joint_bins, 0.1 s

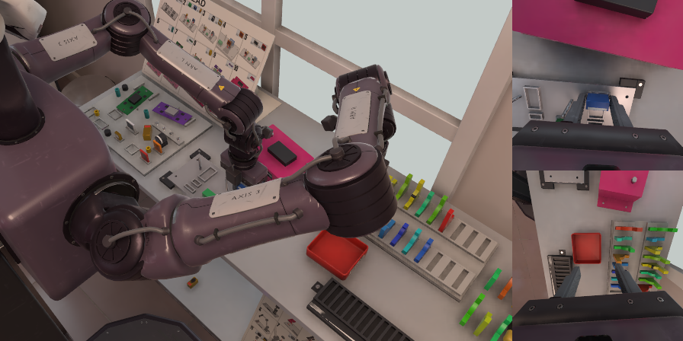R joints 127 44 -136 93 -69 24 -145, 524 -311 203, 0 1 -100, 99 13 0, 60. L joints 91 -2 -115 78 -66 6 -8, 451 -54 35, -1 1 -100, 1 -100 -1, 42. Torso joints 820. Base. Camera -73 -594 1038, 46 44 -77, 69 -73 0

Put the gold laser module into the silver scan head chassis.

128 128 128 128 128 128 128 140 131 130 130 131 126 129 129 97 128 128 128 128
